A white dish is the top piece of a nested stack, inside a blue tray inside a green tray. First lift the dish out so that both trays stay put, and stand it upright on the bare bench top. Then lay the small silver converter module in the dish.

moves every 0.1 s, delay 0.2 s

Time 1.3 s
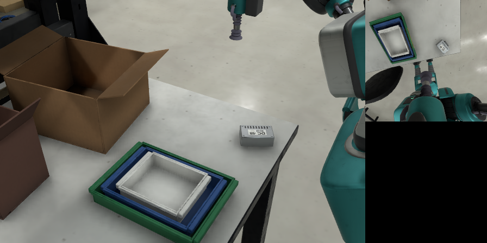C537 R524583424499600499552501585040e577570460

hold
R497502497
R493505494
R488508489
R484511485
R479516482
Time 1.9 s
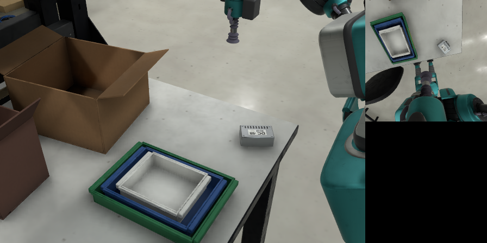C537 R520586420500600499552501585040e574570458

R476519479
R474522477
R473526475e476504485
R472531475
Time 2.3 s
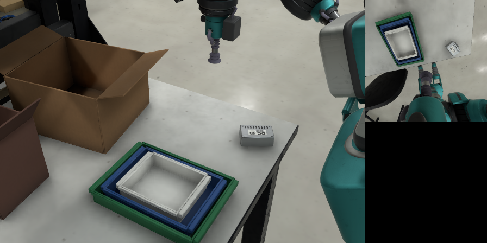C537 R511593413500600499552501585040e564572454

R472534475
R473538477
R474541479
R479543482
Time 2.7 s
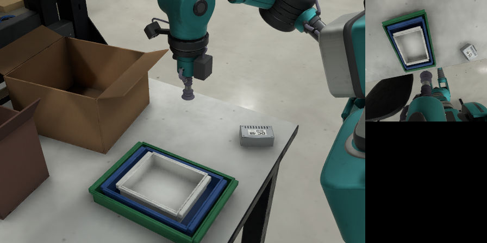C537 R497610401500600499552501585040e552577447

R485543485
R489542490
R492540493e492517497
R495537496
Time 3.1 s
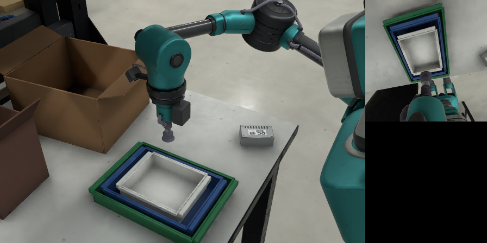C537 R490629395500600499552501585040e544586443

R497532498
R498526499
R500520499
R500512500
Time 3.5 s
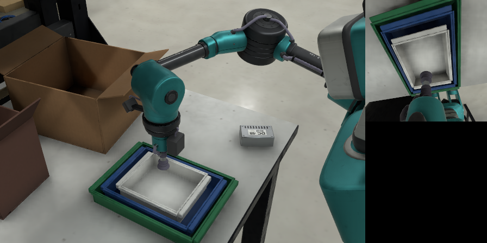C537 R489642394500600499552501585040e542593443

hold
hold
hold
R500504500
